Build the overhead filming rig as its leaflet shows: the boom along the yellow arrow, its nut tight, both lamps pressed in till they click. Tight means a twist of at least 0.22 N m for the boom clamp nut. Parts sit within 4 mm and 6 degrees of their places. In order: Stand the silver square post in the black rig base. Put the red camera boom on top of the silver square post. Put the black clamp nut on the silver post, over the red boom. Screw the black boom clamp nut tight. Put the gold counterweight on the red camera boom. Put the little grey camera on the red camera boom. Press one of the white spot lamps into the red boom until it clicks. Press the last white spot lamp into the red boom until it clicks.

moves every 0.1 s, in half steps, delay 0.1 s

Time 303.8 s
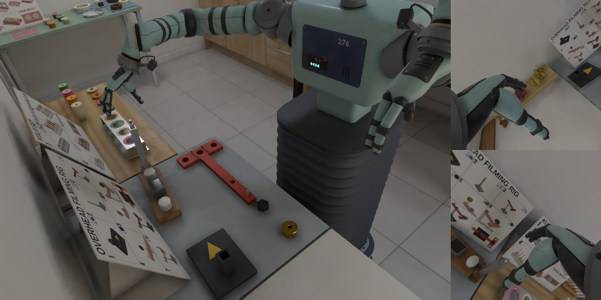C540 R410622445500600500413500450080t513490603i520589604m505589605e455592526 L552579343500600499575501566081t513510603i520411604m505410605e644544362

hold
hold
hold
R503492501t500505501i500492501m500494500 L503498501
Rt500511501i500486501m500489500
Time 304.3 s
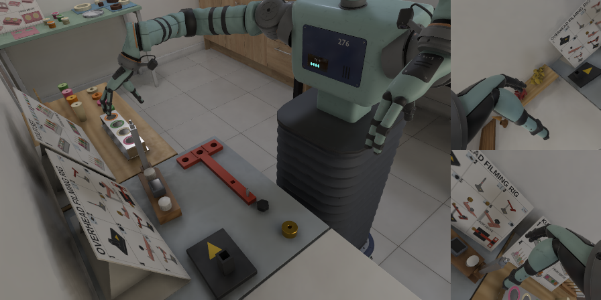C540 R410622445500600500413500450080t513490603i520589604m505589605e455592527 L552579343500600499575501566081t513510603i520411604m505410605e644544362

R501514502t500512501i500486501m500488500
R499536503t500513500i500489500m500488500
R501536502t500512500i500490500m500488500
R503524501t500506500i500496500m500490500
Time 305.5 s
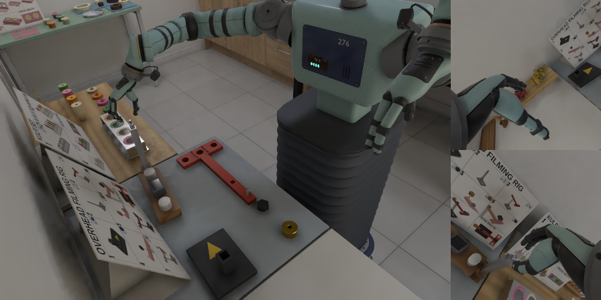C540 R410630445500600500413500451033t513517604i520563605m505564605e456596527 L552579343500600499575501566081t513510603i520411604m505410605e644544362

R504546500
R504546500501502502500t500499500
R503540503
R503532503
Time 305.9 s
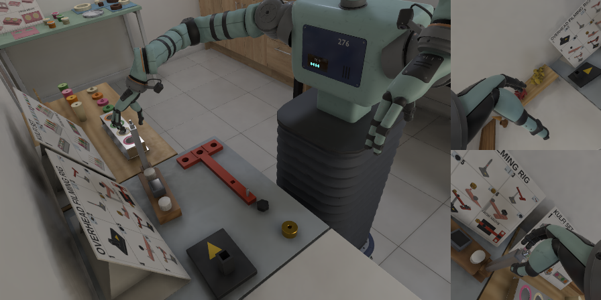C540 R411641445500600501412500452041t513512604i520566605m505566605e457602527 L552579343500600499575501566081t513510603i520411604m505410605e644544362

R503526503t500503500i500497500m500498500
R501514502t500509500i500492500m500492500
Rt500512500i500488500m500489500
Rt500511500i500488500m500489500
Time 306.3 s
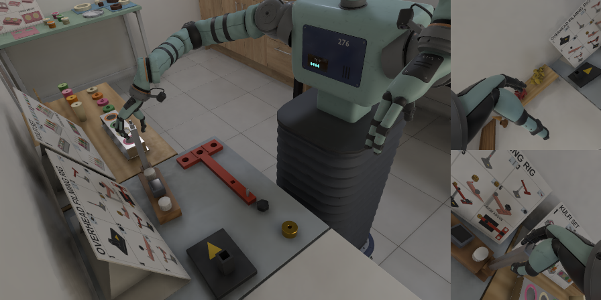C540 R411646445500600501412500452032t513517604i520561605m505562605e457604527 L552579343500600499575501566081t513510603i520411604m505410605e644544362

Rt500508500i500495500
Rt500503499i500498499m500498499
R503498501t501507498i499496499m500498499
Rt501512496i499494498m500495498
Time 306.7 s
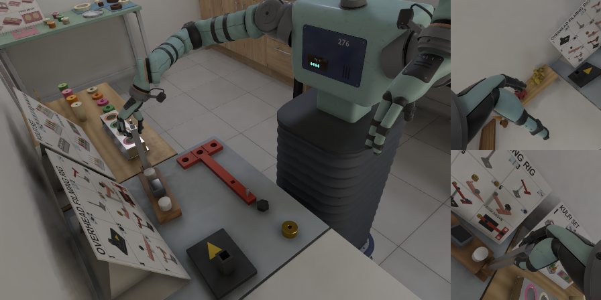C540 R411646445500600501412500452018t513524604i520554605m505555605e457604527 L552579343500600499575501566081t513510603i520411604m505410605e644544362

hold
Ri499493498m500494498
R503494501
R503484501
R503472501t501511497
R501460502
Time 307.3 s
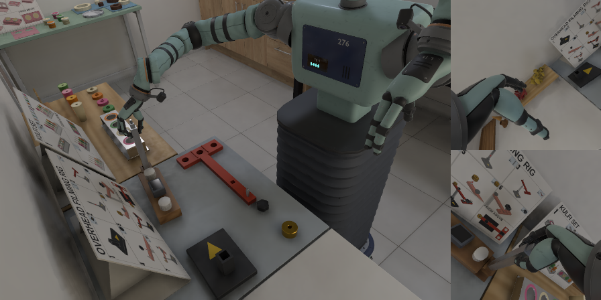C540 R411646445500600501412500452015t513525604i520553605m506554604e457603527 L552579343500600499575501566081t513510603i520411604m505410605e644544362

R501450502
R502454499
R502466499
R503480501
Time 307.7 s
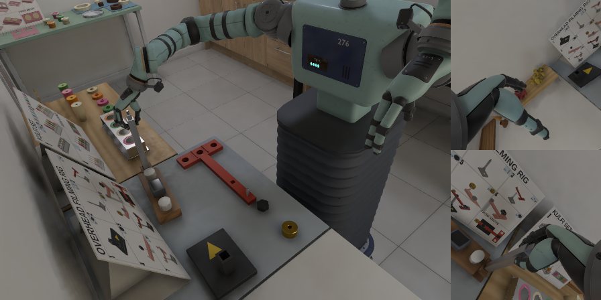C540 R411636445500600500412500452015t513525604i520553605m506553604e456598527 L552579343500600499575501566081t513510603i520411604m505410605e644544362

R503490501
hold
hold
R504492498
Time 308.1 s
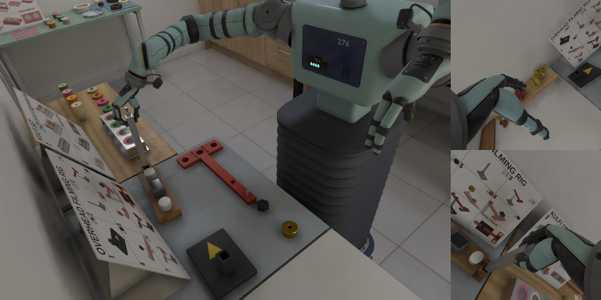C540 R411635445500600501412500452015t513525604i520553605m506553604e456598527 L552579343500600499575501566081t513510603i520411604m505410605e644544362

R506486493500502500500
R512476486500504500500
R519464477500508500500
R528452464500510500500
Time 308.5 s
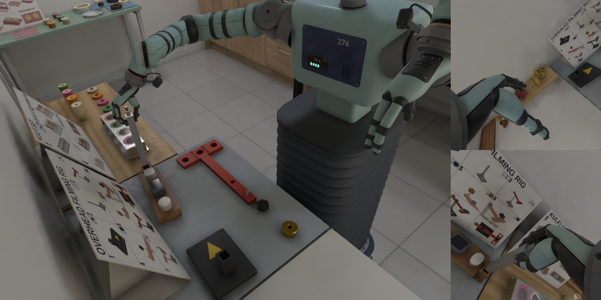C540 R412633444500600501412500453015t513525604i520553605m506553604e455597526 L552579343500600499575501566081t513510603i520411604m505410605e644544362

R535444450500510500500
R543444438500510500500
R553448430500510500500
R560458425
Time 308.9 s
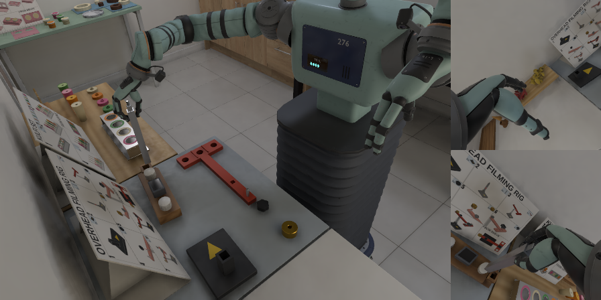C540 R420621431500600501408500461015t513525604i520553605m506553604e451593511 L552579343500600499575501566081t513510603i520411604m505410605e644544362

R563470419498502501500
R566482416497500499500
R566490414499496498500
R566494414500494500500e508504412
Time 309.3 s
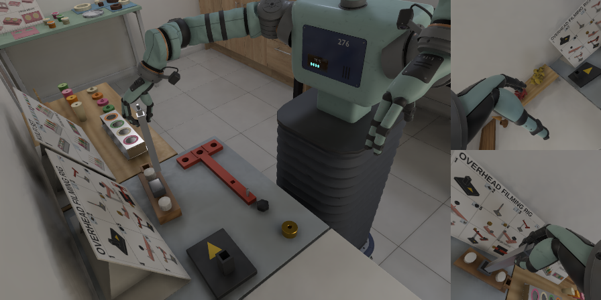C540 R434616412500600500407500463015t513525604i520553605m506553604e450590492 L552579343500600499575501566081t513510603i520411604m505410605e644544362

R565498416500492500500
R567500417498492501500
R568502419498492501500
R565504418498492501500
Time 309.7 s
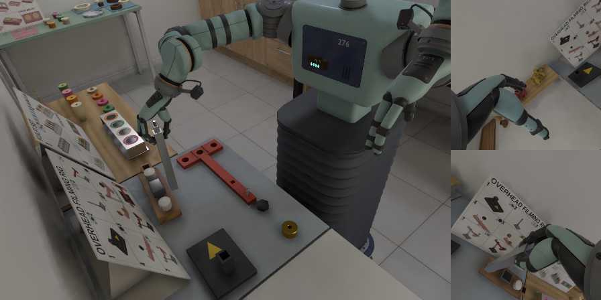C540 R447617395500600500409501458015t513525604i520553605m506553604e453590477 L552579342500600499575501566081t513510603i520411604m505410605e644544362

R562504415497490499500
R560502416497490499500
R561502418498492501500
R562504420498492501500
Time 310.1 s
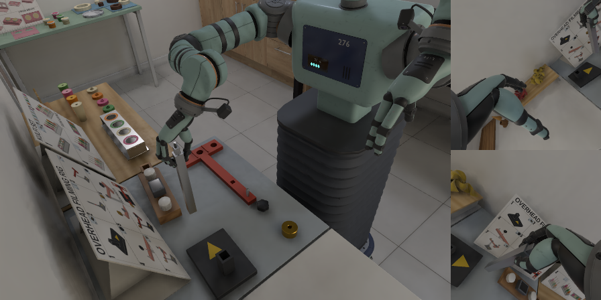C540 R463619374501600501412501452015t513525604i520553605m506553604e464590454 L552579342500600499575501566081t513510603i520411604m505410605e644544362

R561504422497490499500
R554506432497492499500
R546510444498494501500
R532516458498494501500
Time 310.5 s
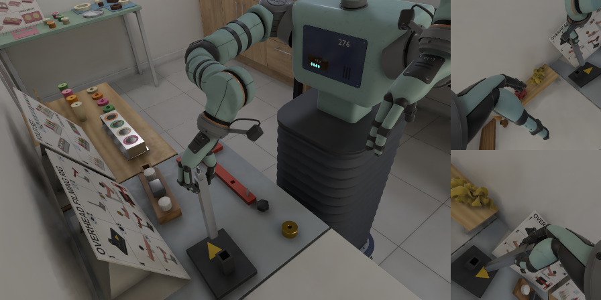C540 R475621357501600501415501447015t513525604i520553605m506553605e477589440 L552579342500600499575501566081t513510603i520411604m505410605e644544362

R519518473
R508518488
R504514498497498499500
R503510501
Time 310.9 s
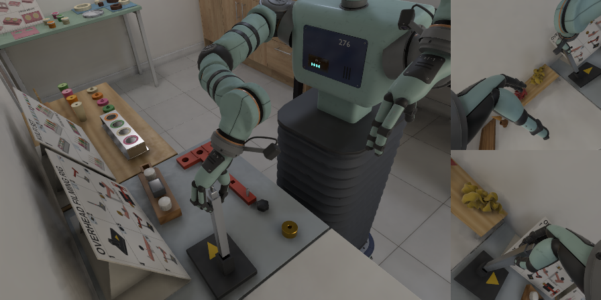C540 R480626351501600501416501445015t513525604i520553605m506553605e482591437 L552579342500600499575501566081t513510603i520411604m505410605e644544362

R502504504498500501500
hold
R500496504
hold
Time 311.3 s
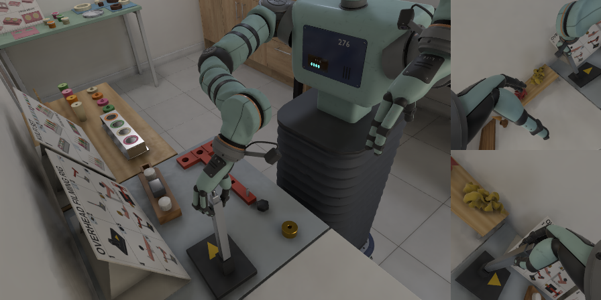C540 R480627350501600500417500445015t513525604i520553605m506553605e482592437 L552579342500600499575501566081t513510603i520411604m505410605e644544362

hold
hold
hold
R500494506
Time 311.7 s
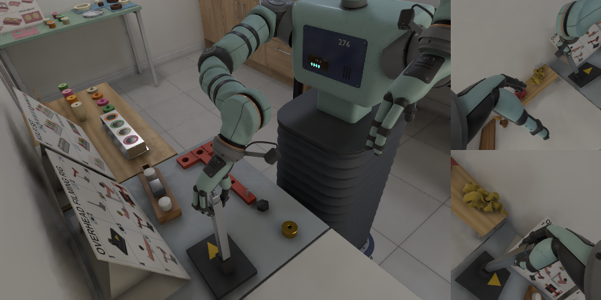C540 R480627350501600500417500445015t513525604i520553605m506553605e481592437 L552579342500600499575501566081t513510603i520411604m505410605e644544362

R499494507
hold
hold
R502496504
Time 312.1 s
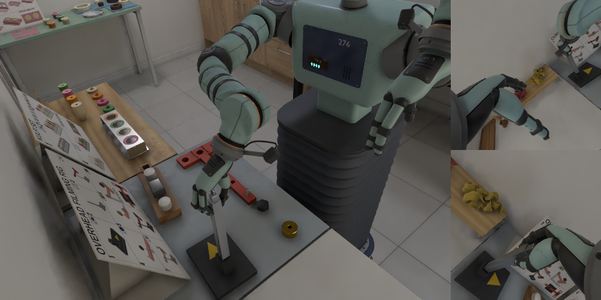C540 R479627351501600500417500445015t513525604i520553605m506553605e481592438 L552579342500600499575501566081t513510603i520411604m505410605e644544362

hold
hold
R500496506
hold
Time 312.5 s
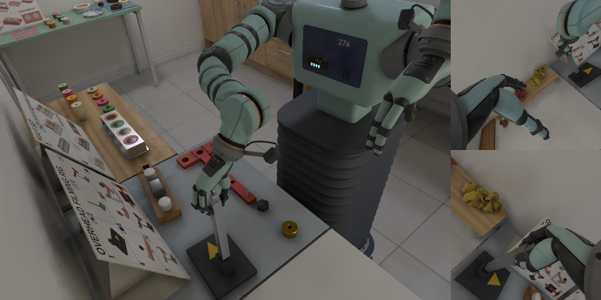C540 R480627351501600500417500445015t513525604i520553605m506553605e481592438 L552579342500600499575501566081t513510603i520411604m505410605e644544362

hold
R500498506
R502502506
R502504504
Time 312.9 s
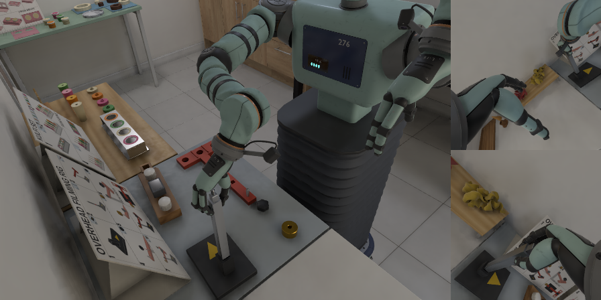C540 R479628351501600500417500445015t513525604i520553605m506553605e481592438 L552579342500600499575501566081t513510603i520411604m505410605e644544362

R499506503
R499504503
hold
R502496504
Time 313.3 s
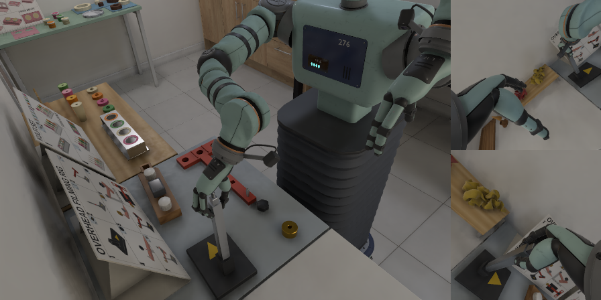C540 R479630351501600500417500445015t513525604i520553605m506553605e481593438 L552579342500600499575501566081t513510603i520411604m505410605e644544362

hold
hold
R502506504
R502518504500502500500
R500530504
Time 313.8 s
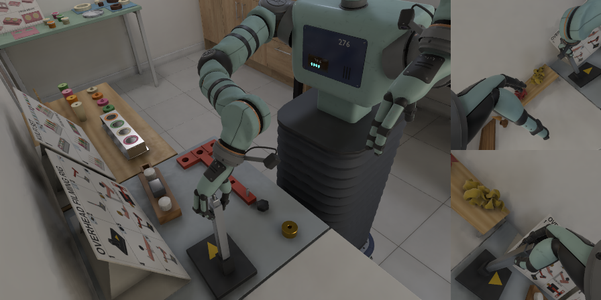C540 R480632351501600500416501445015t513525604i520553605m506553605e481594438 L552579342500600499575501566081t513510603i520411604m505410605e644544362

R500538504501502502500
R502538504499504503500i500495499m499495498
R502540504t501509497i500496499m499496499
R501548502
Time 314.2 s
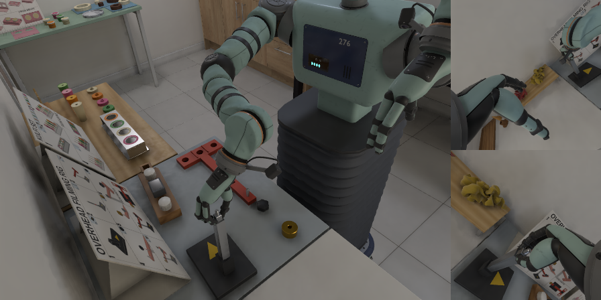C540 R480636351499600499415498447008t513530603i519549604m505552603e482597438 L553578343499600499575501566081t513510603i520411604m505410605e644544362

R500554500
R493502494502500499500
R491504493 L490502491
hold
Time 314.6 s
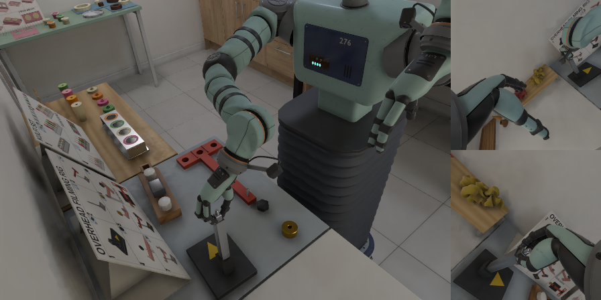C540 R480636351498600498415497447008t513529603i520549604m505551604e483597438 L553579343500600499575501566081t513510603i520411604m505410605e643544362

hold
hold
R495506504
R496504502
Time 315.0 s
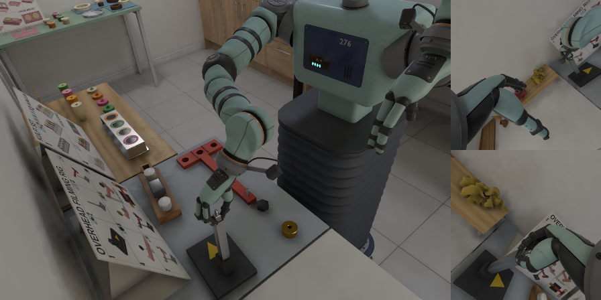C540 R480636350498600498415498447009t513528603i520548604m505551604e483597437 L553579343500600499575501566081t513510603i520411604m505410605e643544362

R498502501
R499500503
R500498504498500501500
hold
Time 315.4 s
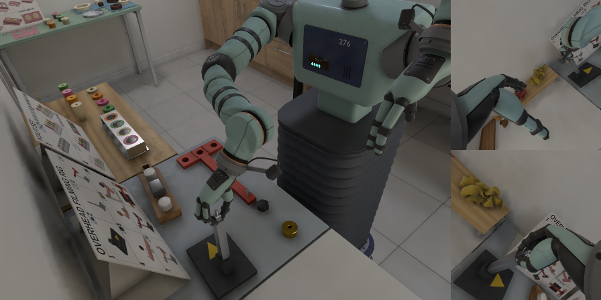C540 R480636350498600498415497447009t513528603i520548604m505551604e482597438 L552579342500600499575501566081t513510603i520411604m505410605e643544362

Rt501505499i500499500m500498500
R498496505t500499500i500499500m500499500
Ri500501500m500501500
R499496503t500498500i500502500m500502500
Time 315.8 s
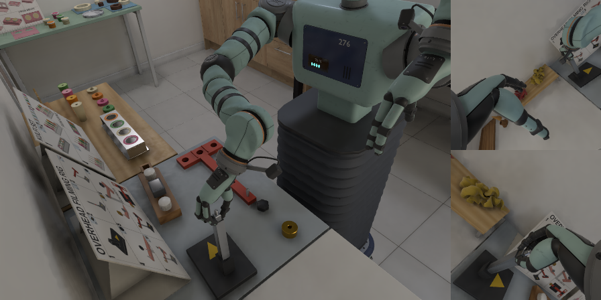C540 R479636351498600498415497447010t513527603i520549604m505551604e482597438 L552579342500600499575501566081t513510603i520411604m505410605e644544362

R499488503t500498500i500503500m500503500
R502472504t500498500i500503500m500504500
R499464513t500490501i500511501m500510501
R491468525500502500500t500487501i500514501m500512501
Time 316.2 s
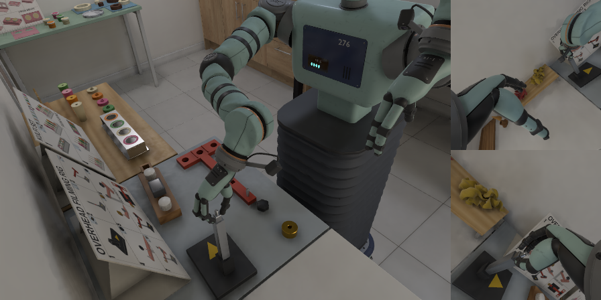C540 R479632351498600498415497447016t512524603i520552604m505554604e482596438 L552579342500600499575501566081t513510603i520411604m505410605e644544362

R480482545502506499500t500494501i500507501m501505501
R470502567501508497500t500493500i500507500m501506500
R461516584499508498500t500491500i500510500m500510500e441518562
R456522592502510499500t500490500i500511500m500511500e443520570
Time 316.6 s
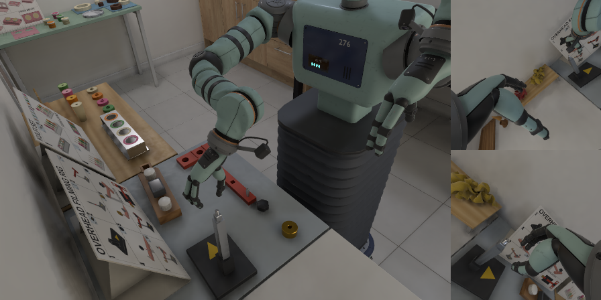C540 R474631362499600498413498451038t512514604i520564605m506564605e474597445 L552579342500600499575501566081t513510603i520411604m505410605e644544362

R460526595502510499500
R466530595502508499500
R471532597504506498500
R476534597504504498500
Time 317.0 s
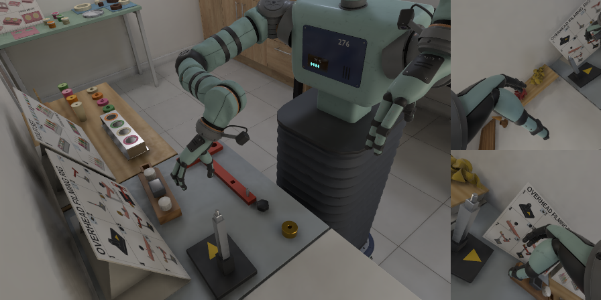C540 R466637382498600498410497456056t512505604i520573605m505574605e462602462 L552579342500600499575501566081t513510603i520411604m505410605e644545362

R484536596
R495540596
R503544594502498499500
R507546593502496499500
